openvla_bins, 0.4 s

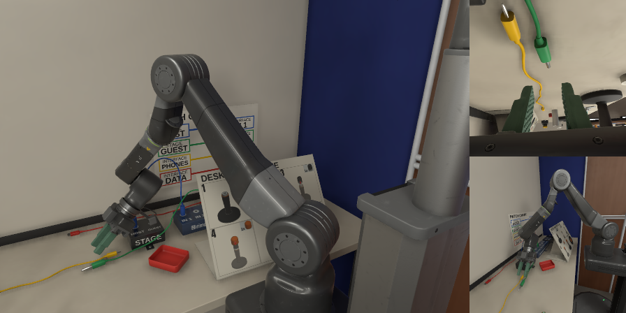R -396 259 923, -61 78 -13, 54 29 -79, 31. Base. Camera 631, 1 -94 -34

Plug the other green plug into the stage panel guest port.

128 132 130 128 128 128 78 128 128 128
